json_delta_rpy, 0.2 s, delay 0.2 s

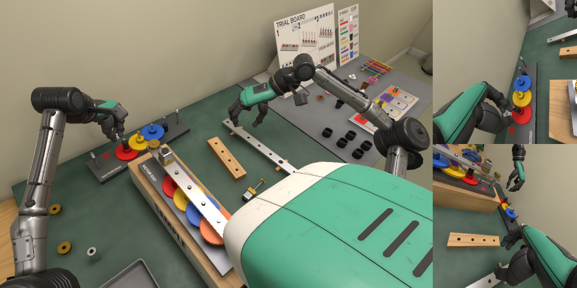R 535 -245 122, 3 4 -100, 64 77 5, 42, tips 15 18 124, 23 75 126, 6 75 125, -10 40 66, -21 39 59. L 699 89 127, 0 -1 -100, -68 73 -1, 8, tips 15 -32 125, 24 -51 125, 6 -58 126, -10 -42 58, -22 -41 53. Base. Camera 201 189 621, 48 -46 -75, -62 -78 8

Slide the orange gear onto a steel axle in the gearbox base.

{"right": {"position": {"x": -33.7, "y": -23.1, "z": -4.2}, "rotation": {"roll": 0.0, "pitch": 0.0, "yaw": 4.1}}, "left": {"position": {"x": 6.6, "y": -26.4, "z": 0.6}, "rotation": {"roll": 0.0, "pitch": 0.1, "yaw": 3.1}, "grip": 0.00}}
